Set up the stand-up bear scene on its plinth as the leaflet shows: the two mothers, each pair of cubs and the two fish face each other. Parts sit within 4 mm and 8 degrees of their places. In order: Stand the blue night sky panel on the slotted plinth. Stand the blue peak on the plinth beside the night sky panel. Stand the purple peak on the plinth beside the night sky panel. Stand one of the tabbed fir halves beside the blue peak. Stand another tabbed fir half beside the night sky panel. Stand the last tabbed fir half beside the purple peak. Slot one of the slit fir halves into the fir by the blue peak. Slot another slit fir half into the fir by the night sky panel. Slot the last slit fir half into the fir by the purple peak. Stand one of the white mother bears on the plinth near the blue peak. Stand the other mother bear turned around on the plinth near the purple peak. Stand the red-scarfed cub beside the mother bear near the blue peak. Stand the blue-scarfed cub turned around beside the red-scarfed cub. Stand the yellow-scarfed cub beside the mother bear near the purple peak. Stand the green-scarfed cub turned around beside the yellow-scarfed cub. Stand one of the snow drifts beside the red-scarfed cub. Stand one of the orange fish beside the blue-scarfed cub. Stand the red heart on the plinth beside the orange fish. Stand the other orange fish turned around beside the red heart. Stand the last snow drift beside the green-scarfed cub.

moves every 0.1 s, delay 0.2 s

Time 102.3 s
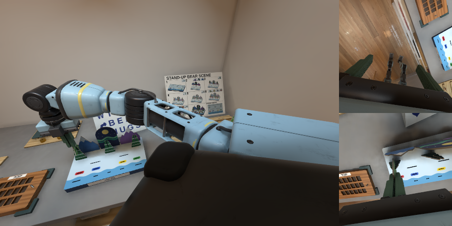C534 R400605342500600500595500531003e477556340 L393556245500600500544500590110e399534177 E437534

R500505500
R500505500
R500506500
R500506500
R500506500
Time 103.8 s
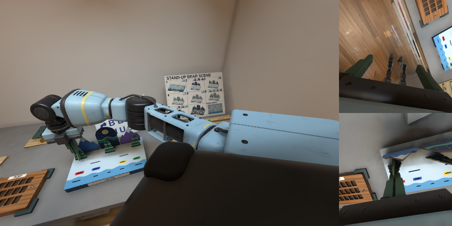C534 R400614342500600500595500532003e477560339 L393556245500600500544500590110e399534177 E437534

R500506500
R500506500
R500505500
R500507501
R500508501
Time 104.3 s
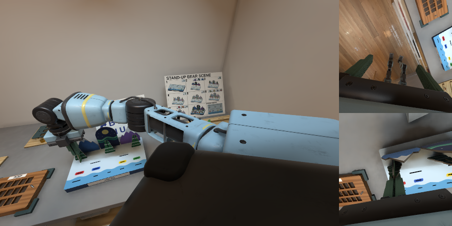C534 R400617342500600500595500531003e477562339 L393556245500600500544500590110e399534177 E437534

R499501501500500500500
R500501501
hold
R500501501
hold
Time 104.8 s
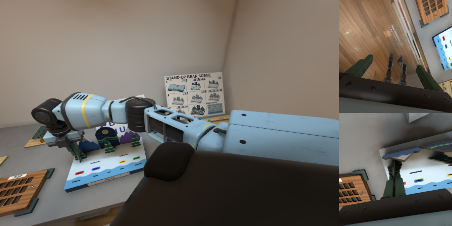C534 R400617342499600501595500532003e477562339 L393556245500600500544500590110e399534177 E437534

hold
R500501501500500499517
hold
hold
hold
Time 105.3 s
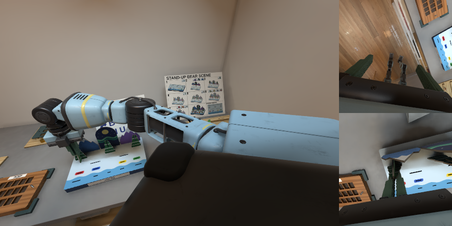C534 R400617342500600501595500532013e477562339 L393556245500600500544500590110e399534177 E437534

hold
R501494499499500500500
R501487498
R502478500500501499500
R506472501500502499500
R520473506500506500500
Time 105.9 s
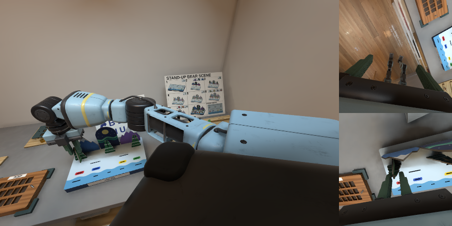C534 R400614341500600500595500532020e477561339 L393556245500600500544500590110e399534177 E437534

R537480513500511500500
R550487520499515500500
R555491522499517499500e552499533
R557493523499517499500e555498529
R558495521499517499500e557499524
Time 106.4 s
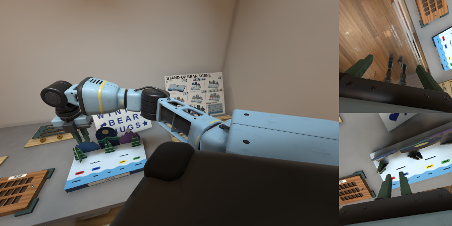C534 R411603346500600500598500520020e491558351 L393556245500600500544500590110e399534177 E437534

R559497521499518499500
R559498521499518499500
R558499521499518500500
R558500522500518500500
R558500521500518499500
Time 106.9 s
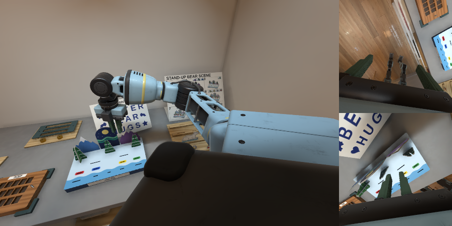C534 R446599359500600499599500483020e522557363 L393556245500600500544500590110e399534177 E437534

R558500521499518499500
R558501521499517499500
R558501522500517500500
R557502521500518500500
R557502521500518500500
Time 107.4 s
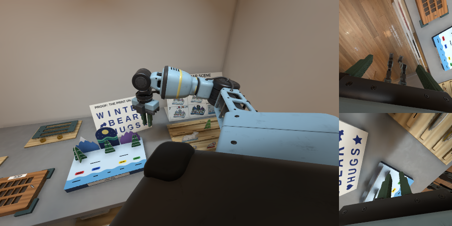C534 R478599371500600499587500451020e554553363 L393556245500600500544500590110e399534177 E437534

R557503521499517499500
R557503522499517499500e539487478
R557504522500518500500e537490476
R557505521500518500500e533491476
R557506521500517500500e528491477
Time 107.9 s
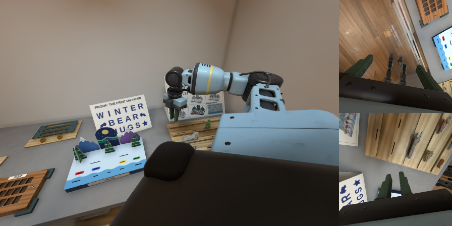C534 R509600383500600499567499426020e580545353 L393556245500600500544500590110e399534177 E437534

R556508521500517500500e523492479
R552509520500516500500e518493482
R546509517500514500500e513497487
R538510514500512499500
R530512512500509499500
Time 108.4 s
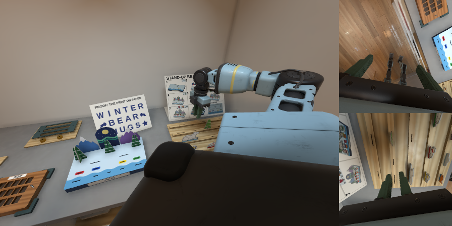C534 R540604395499600499539499408020e594540341 L393556245500600500544500590110e399534177 E437534

R521513508501506500500
R511513504501503500500
R504509501
hold
hold
